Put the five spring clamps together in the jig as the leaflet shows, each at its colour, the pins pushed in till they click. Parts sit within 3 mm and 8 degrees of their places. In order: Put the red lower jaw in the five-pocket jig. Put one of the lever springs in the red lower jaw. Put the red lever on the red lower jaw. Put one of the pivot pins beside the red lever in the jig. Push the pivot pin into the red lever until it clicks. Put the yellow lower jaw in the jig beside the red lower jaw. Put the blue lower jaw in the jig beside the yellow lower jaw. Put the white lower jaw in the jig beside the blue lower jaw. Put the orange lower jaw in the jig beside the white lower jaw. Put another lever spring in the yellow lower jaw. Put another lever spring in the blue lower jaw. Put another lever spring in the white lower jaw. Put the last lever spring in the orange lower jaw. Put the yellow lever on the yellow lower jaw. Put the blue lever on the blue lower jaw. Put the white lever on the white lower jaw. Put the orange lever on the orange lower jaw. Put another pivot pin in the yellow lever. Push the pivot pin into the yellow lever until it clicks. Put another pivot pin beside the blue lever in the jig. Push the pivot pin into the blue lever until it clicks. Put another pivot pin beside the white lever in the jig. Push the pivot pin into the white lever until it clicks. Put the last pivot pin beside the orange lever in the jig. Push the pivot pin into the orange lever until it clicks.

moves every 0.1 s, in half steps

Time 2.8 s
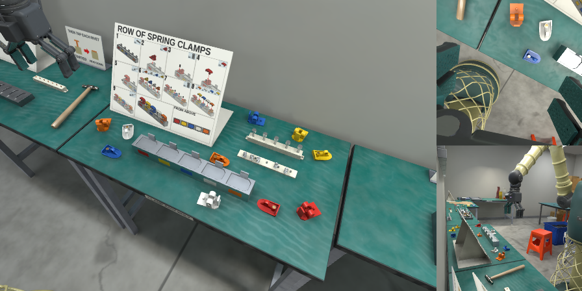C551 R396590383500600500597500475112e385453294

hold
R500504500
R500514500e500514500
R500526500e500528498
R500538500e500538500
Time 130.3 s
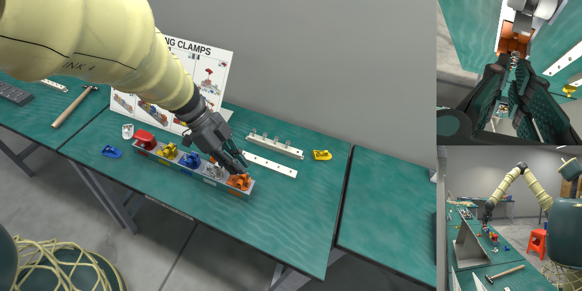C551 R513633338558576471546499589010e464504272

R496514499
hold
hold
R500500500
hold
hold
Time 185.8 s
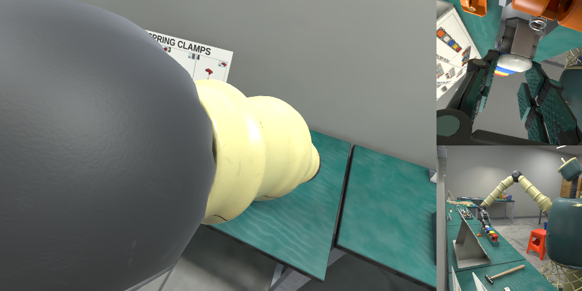C551 R498635345422549539456499410035e484521262

hold
hold
R498502500500500500514
R498502500500500500511
hold
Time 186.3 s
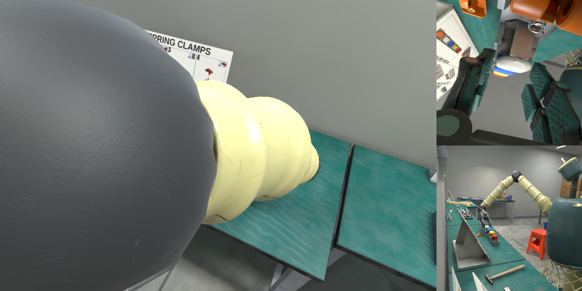C551 R498636345422549538456499410046e484521262

hold
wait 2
R500482500
R502464500500498498496
R501452506497484491500
R502446512495466483491
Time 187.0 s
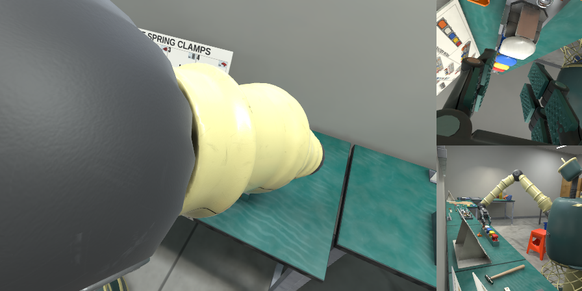C551 R499629345421551534460500408042e481518263

R501452520492450474500
R501462522493438469496
R499472522495432465500
R499480522500432464496
R499486520506432464500
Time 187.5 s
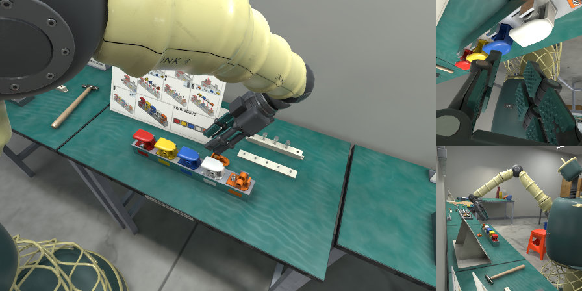C551 R499619350434575490515500401029e468510283

R499492518511432465496
R500496514515432466500
R498498514517432468500
R496500514523432471500
R496504512526432476500e475470464
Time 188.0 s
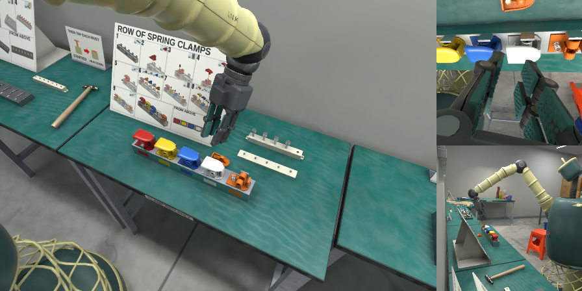C551 R499619354473592473571500430025e456501286

R499508508530432478500e490476446
R501510506531432481500e500482433
R501512506532434487500
R501516506536434491500
R503520505537434496500
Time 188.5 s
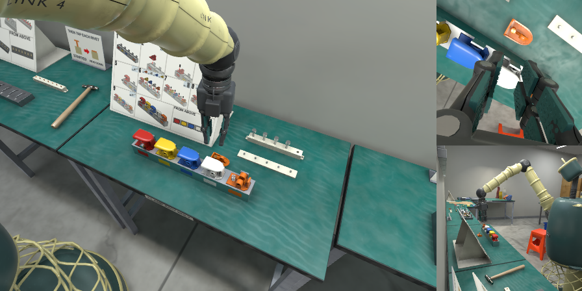C551 R499622356499600494599500487025e459498268

R505524505536434502500
R507526507536434506500
R509530507535436510500
R509534507532436515500
R511536508529438519500
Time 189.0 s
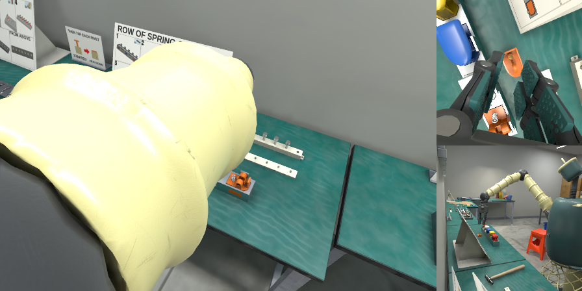C551 R501629358487596523588500548025e482519241

R511542510527440520500
R511544510525442522500
R511544510521446523500
R509544507517452523500
R505538507511466518500
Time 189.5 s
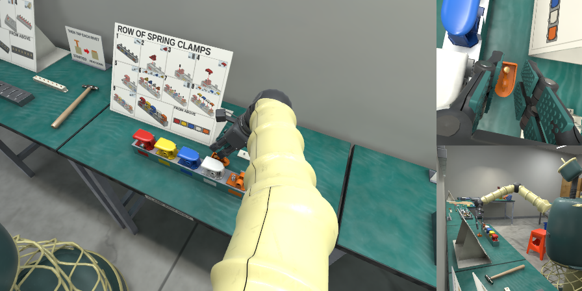C551 R504641361454585527551500586025e501551236

R501522504505484509500
R498508502502494502500
hold
hold
hold
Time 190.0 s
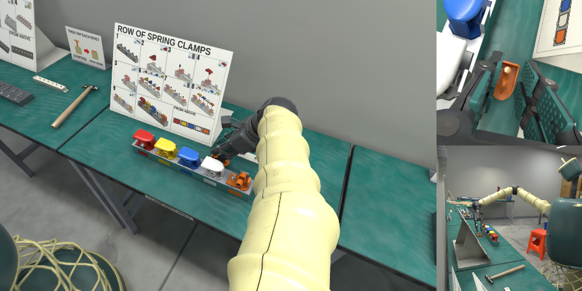C551 R505644361449582525544500590025e503555238

R498510502
R498518502
R500524502
R500524502
R498520500
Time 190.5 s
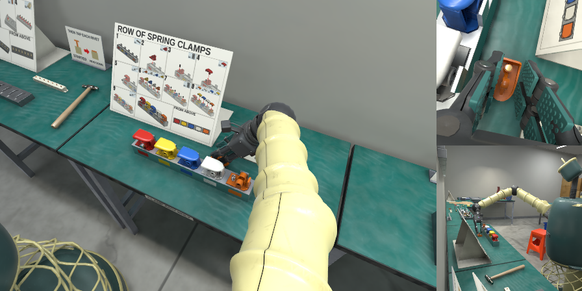C551 R505649361449582525544500590025e504557240

R498512500
R498504500
hold
R498500500500500500475
hold
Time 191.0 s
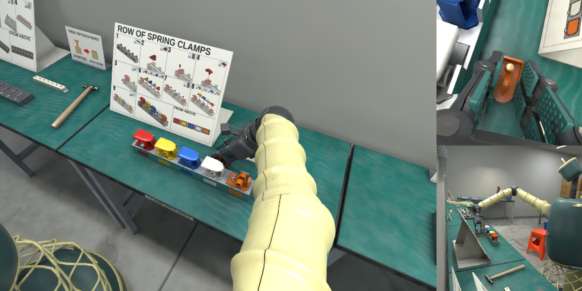C551 R504651361449582525544500590025e504557240

hold
hold
hold
hold
R500484500e501502494
R502466498
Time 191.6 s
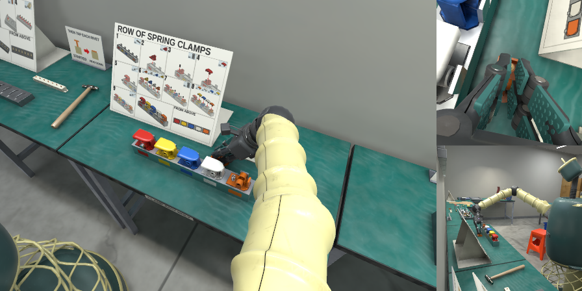C551 R504650361449582525544500590008e504558239

R509448491495510491500
R517436484489520480500
R522430473482528473500e466430472
R530432466475534468500e457416479
R536440465469540463500e444396505
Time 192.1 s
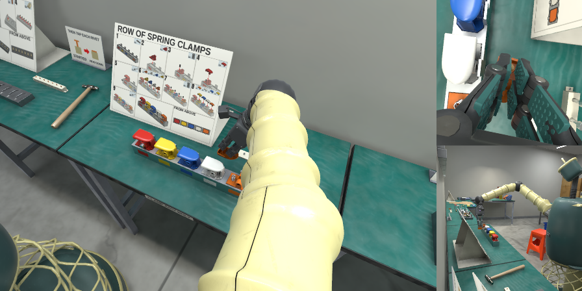C551 R510633355470593523561500579008e496542232

R542448466463546462500e433382538
R546460465457548463500e428384572
R550472463453548466500e428398598
R553486462450548470500e437420618
R553500462447550476500e451448634
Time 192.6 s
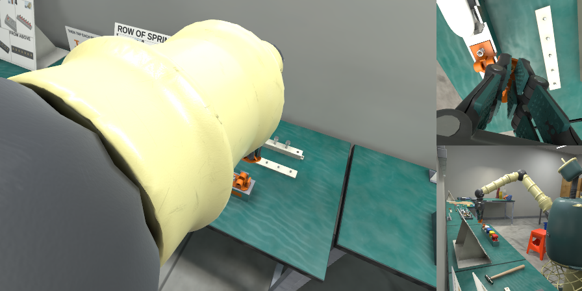C551 R523624345504599490590501544008e479515251

R553512462445550479500e465480644
R554526464444548485500e483514649
R556540464443548491500e503546648
R558556465442548495500e522580643
R556568466445544500500e534608629
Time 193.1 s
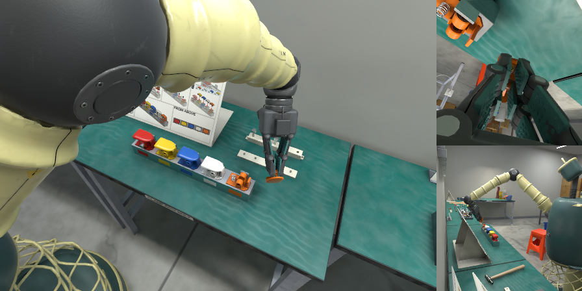C551 R538632335498580440600501498008e477522288

R549576469451542504500e539626611
R539572474461534506500e532618590
R525558482473520504500
R512538490486510502500
R503518494494504501500
